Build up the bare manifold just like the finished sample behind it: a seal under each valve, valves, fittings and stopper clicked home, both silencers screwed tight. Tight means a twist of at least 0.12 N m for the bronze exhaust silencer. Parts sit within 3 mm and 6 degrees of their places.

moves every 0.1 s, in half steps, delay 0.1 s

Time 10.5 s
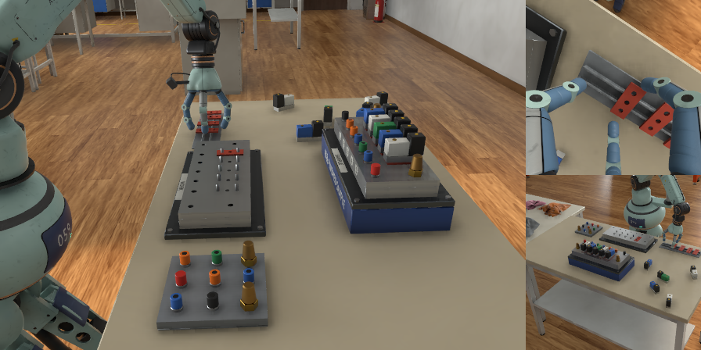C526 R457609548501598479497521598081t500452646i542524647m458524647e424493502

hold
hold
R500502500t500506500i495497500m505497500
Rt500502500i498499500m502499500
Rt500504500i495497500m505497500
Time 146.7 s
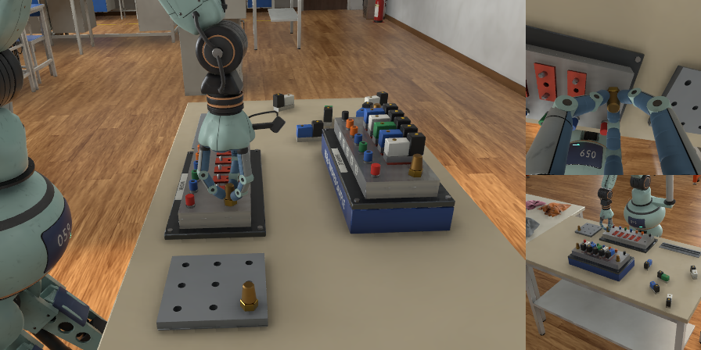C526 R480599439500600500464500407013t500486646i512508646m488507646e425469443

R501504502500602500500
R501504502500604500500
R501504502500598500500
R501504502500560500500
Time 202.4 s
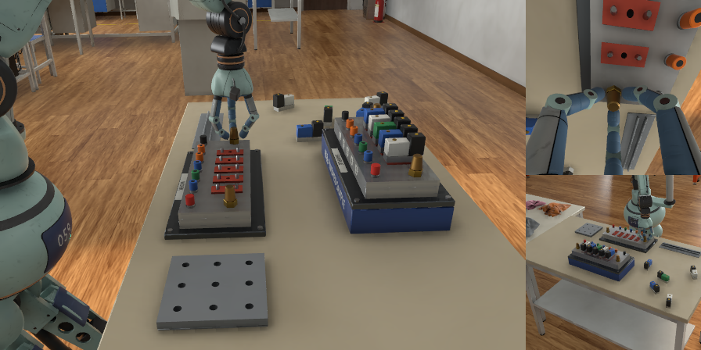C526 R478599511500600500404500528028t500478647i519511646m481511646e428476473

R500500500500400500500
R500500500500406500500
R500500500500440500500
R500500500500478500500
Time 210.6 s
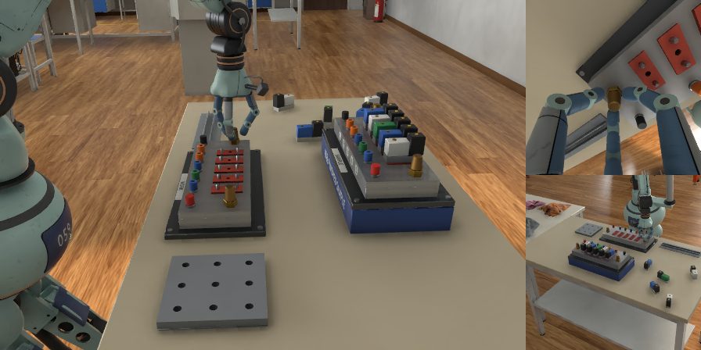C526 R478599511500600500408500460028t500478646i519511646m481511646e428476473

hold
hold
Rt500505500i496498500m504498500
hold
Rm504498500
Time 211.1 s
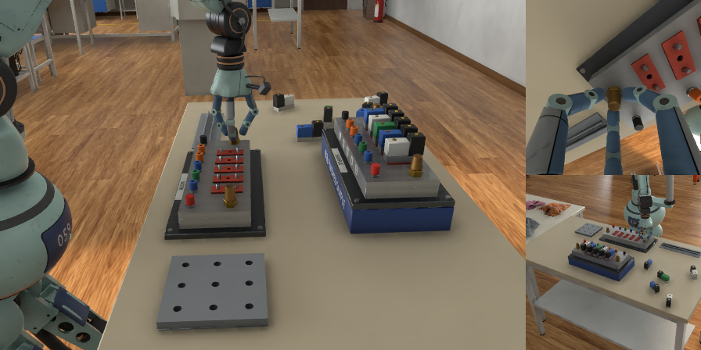C526 R478599511500600500410500456024t500480646i518510646m483510647e428476473

Rt500505500i496498500m504498500
Ri496498500m504498500
Rt500504500i496498500m504498500
Rt500501500i499499500m501499500
Rt500506497i493496496m507496496
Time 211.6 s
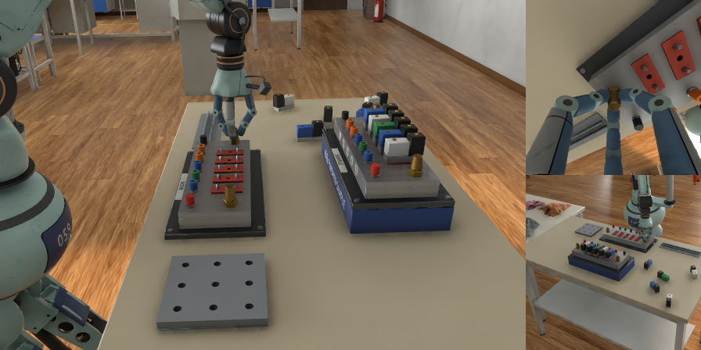C526 R478599511500600500410500456016t500485647i514509647m487508647e428476473

Rt500511494i486492492m514492492
Rt500514492i482490489m518490489
R500500500500514500500
R500500500500540500500t500511495i486492492m514492492
R500500500500568500500t500508496i488493493m511493493
R500500500500590500500
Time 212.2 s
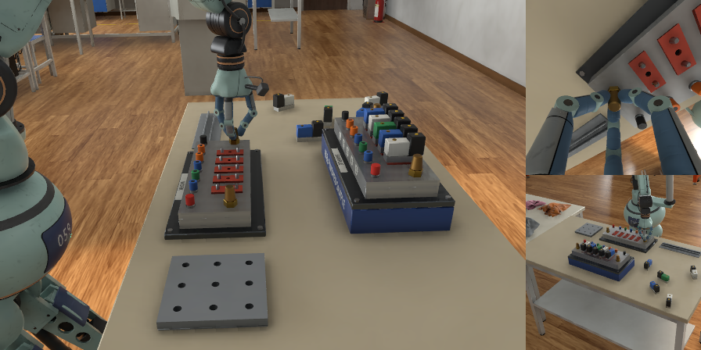C526 R478599512500600500405500469013t500487646i514508646m488507646e428476473

R498500501500600500500t500509495i487493493m512492493
R498500501500604500500t500511495i485492492m513492492
R500500500500604500500t500513494i484492491m515491491
R500500500500604500500t500514493i483492490m515491490
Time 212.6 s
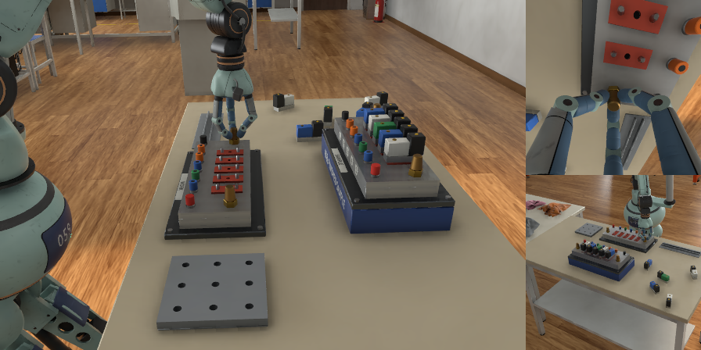C526 R478599511500600500409500541013t500486646i514507646m488507646e428476473

R498500501500606500500
R498500501500604500500
R498498501500604500500
R498498501500606500500
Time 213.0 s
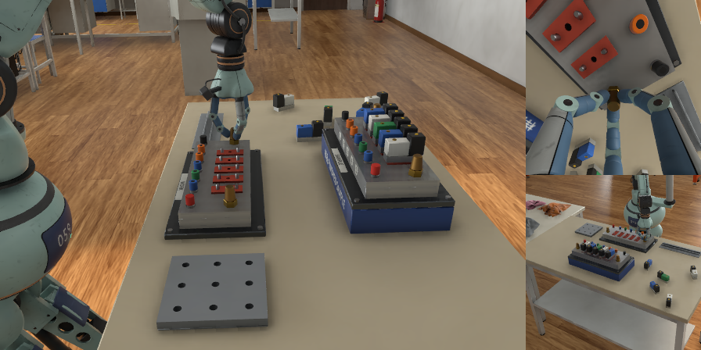C526 R478599511500600500465500594013t500486646i513507646m488507646e428476472

R499500503500606500500
R499498503500604500500
R499498503500606500500
R499498503500606500500
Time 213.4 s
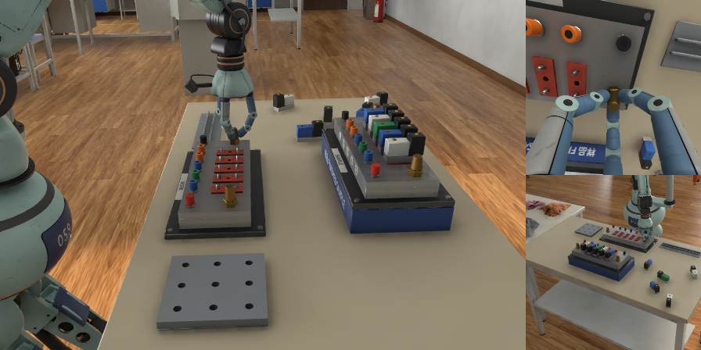C526 R478599511500600500543500590013t500486646i513507646m488507646e428476473

R499498503499604498500
R499498503499604498500
R501498502502604499500
R501498502502604499500
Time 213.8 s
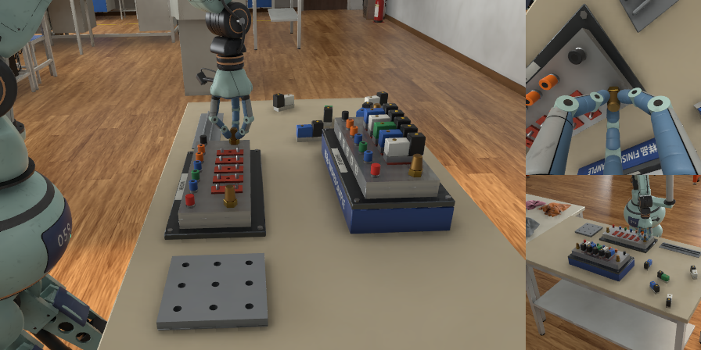C526 R477599511500600499595500532013t500486646i513508646m487507646e428476473

R501498502500606500500i485490491m517491490
R501498502499606498500
R501498502499604498500
R501498502500606500500
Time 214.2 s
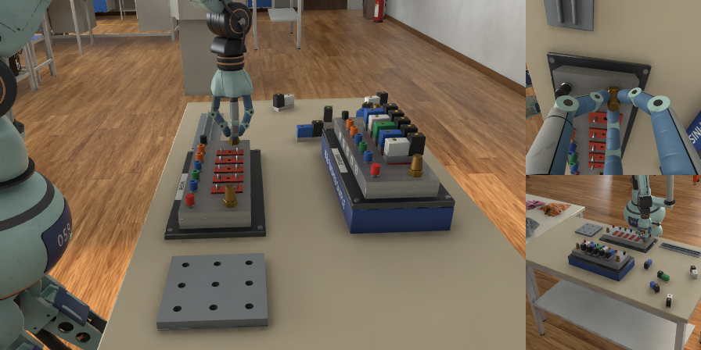C526 R477599511500600499589500455013t500486646i513507646m488507646e428476473

R501498502500604500500
R501498502499604498500
R501498502499604498500
R501498502499606498500
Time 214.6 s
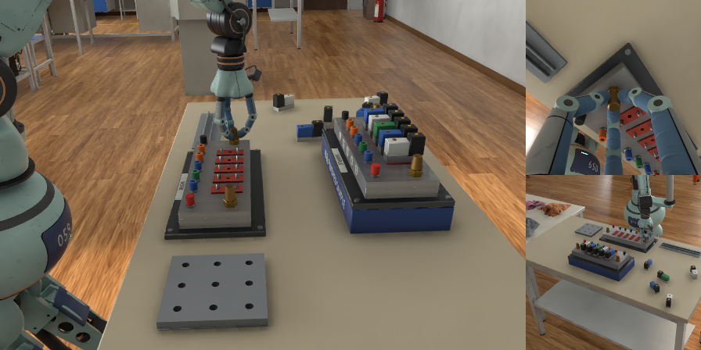C526 R477599511500600499531500405013t500487646i513508646m488507646e428476473

R502498499500606500500
R500498500500606500500
R500498500499580498500
R500498500499538498500
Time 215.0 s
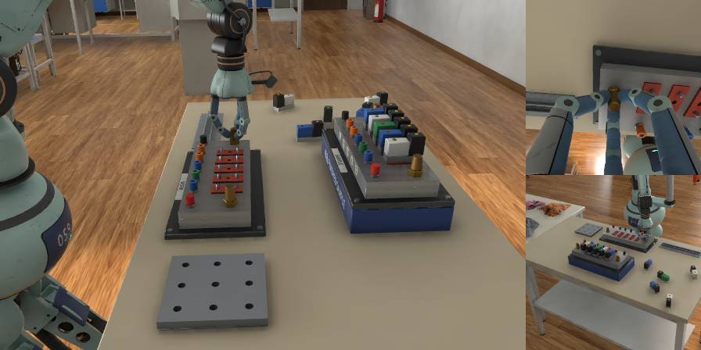C526 R477599511499600500453499412013t500487646i513508646m488507646e428476473

hold
hold
R500498500500500500500
Ri484491490m515489490
R500498500500496500500t500507497i491495496m508494496
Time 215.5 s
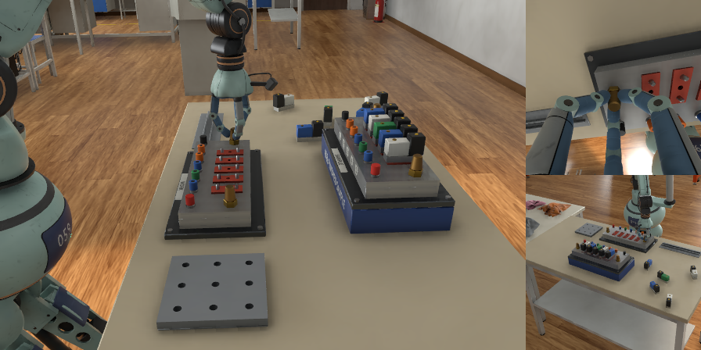C526 R477599511500600500438500421013t500487646i513508646m488507646e428476473

R500496500500492500500t500501500i499500500m501500500
R500496500500470500500t500498500i502501500m498501500
R500498500501436502500t500496500i504502500m497502500
R500502500501414502500t500490499i508504499m493505499
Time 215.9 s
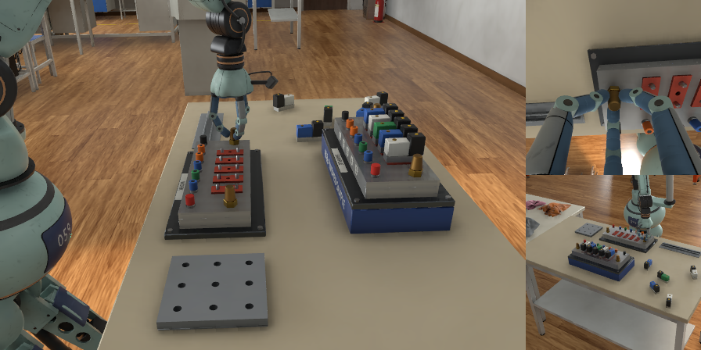C526 R478599512500600500454500411017t500485647i515509647m486508647e428476473

R500504500500404500500t500490500i508504500m492505500
R500504500500398500500t500493500i505502500m494503500
R500504500500398500500
R499504498500400500500
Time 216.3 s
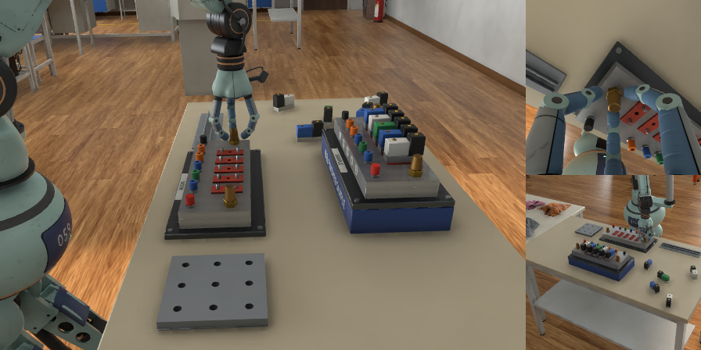C526 R478599512500600500525500403034t500475646i522512646m479512646e428476473

R499502498501398502500
R500502500501400502500
R500504500500398500500
R500504500500398500500
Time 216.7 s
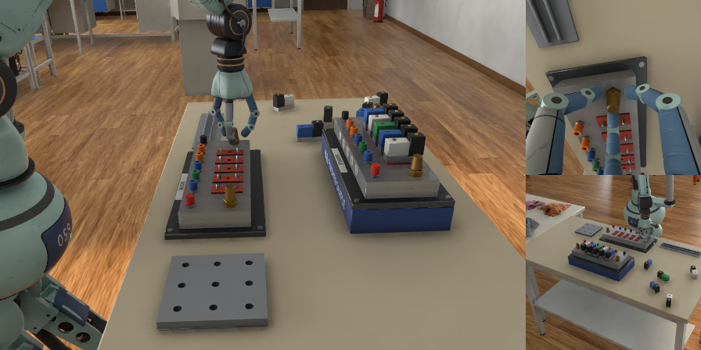C526 R478600511500600500585500448034t500475646i522512646m478512646e429477473

R500502500500400500500
R500502500500398500500
R500504500500398500500
R500504500501400502500
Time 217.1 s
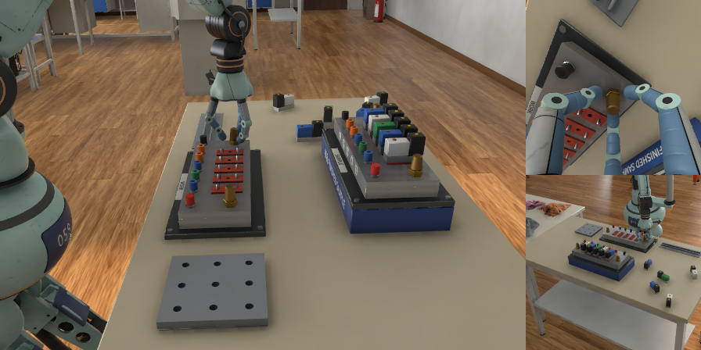C526 R477601511501600500598499522034t500475646i522512646m478512646e429477473

R500504500501398502500
R501502502500398500500
R500502500500398500500
R500502500500400500500
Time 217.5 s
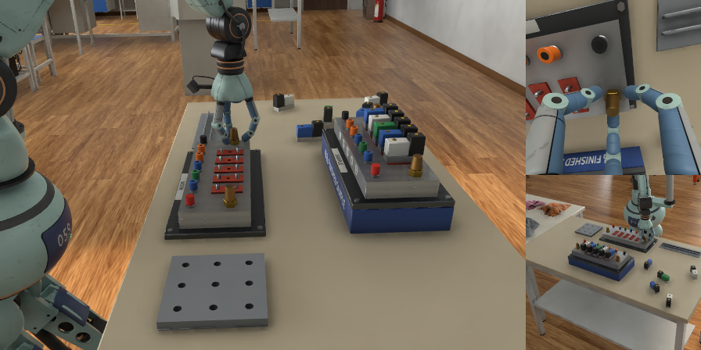C526 R477601512500600500555500584034t500475646i522512646m478512646e429477473

R500504500500398500500
R500504500500400500500
R500504500500398500500
R500502500500420500500
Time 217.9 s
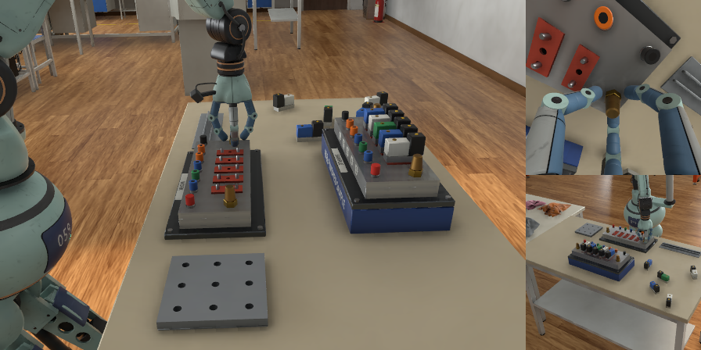C526 R478602511500600500481500598034t500475646i522512646m478512646e430478473

R500500500500462500500
hold
hold
Rt500505500i496498500m504498500
hold
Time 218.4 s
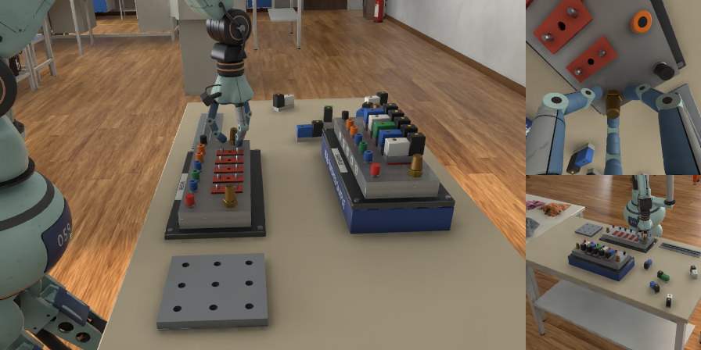C526 R478602511500600500456500590034t500475646i522512646m478512646e430478473

Ri496498500m504498500
Rt500505500i496498500m504498500
Ri496498500m504498500
Rt500504500i496498500m504498500
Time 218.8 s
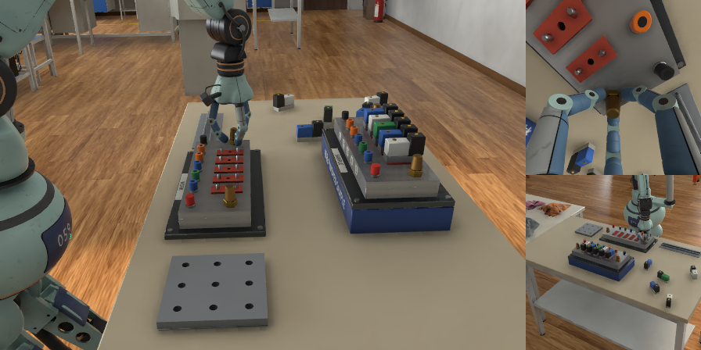C526 R478602511500600500456500590024t500480646i518510646m482510646e430478473

Rt500499500i496498500m504498500
Rt500499500i499500500m504497500
Rt500505498i495497498m504497498
Rt500511495i488493493m511493493
R500500500500502500500t500512495i486492492m513493492
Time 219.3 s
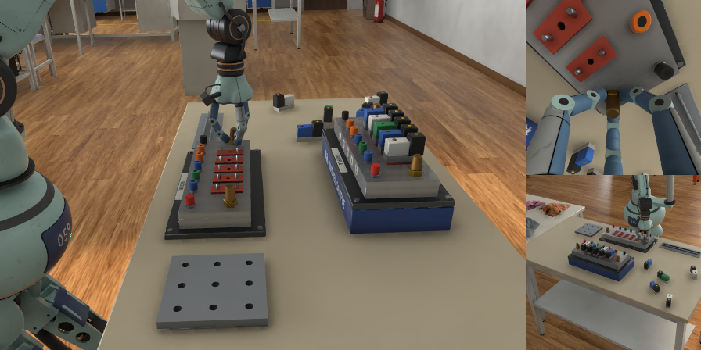C526 R478602511500600500456500590018t500482647i515508647m486508647e430478473

R500500500500514500500
R500500500500532500500m513493493
R500500500500560500500t500511495
R500498500500582500500i486493492m513492492
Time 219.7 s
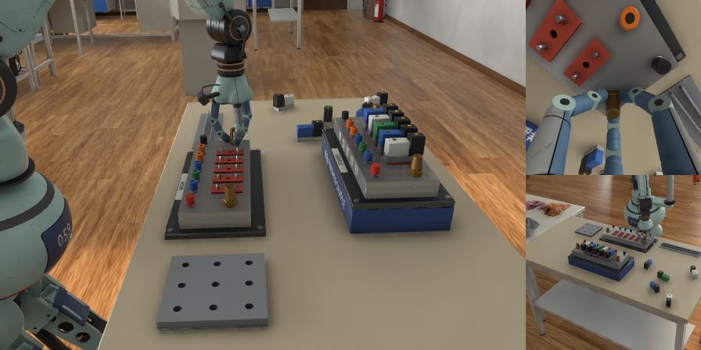C526 R478602511500600500473500596017t500483646i514508646m487508646e430478473

R500498500500594500500t500512494i485492491m514491491
R500500500500598500500t500514494i483491490m516490490
R498498501500602500500t500515493i482491489m517490489
R498498501500602500500
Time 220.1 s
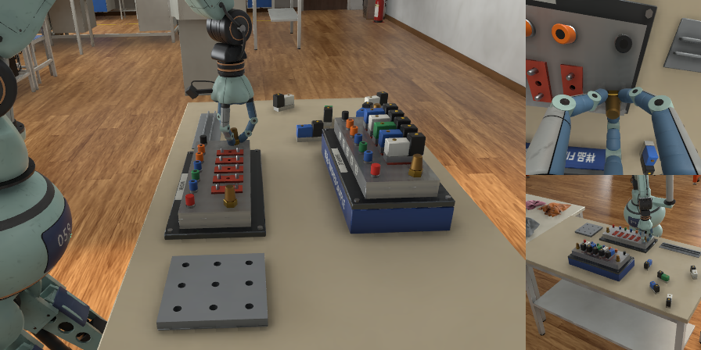C526 R478602511500600500543500590016t500483646i514508646m487508646e430478474

R498498501500602500500
R501498502500602500500
R501498502500602500500
R501498502499602498500
